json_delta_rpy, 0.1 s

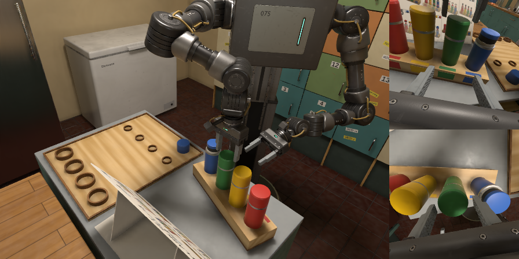R 475 -158 973, 0 0 -100, -66 -75 0, 70. L 390 -48 901, 51 -77 -37, -83 -56 0, 75. Base. Camera 1185 -211 1550, -82 -7 -57, -11 99 3

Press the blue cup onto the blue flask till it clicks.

{"right": {"position": {"x": -11.0, "y": -12.6, "z": 6.2}}}
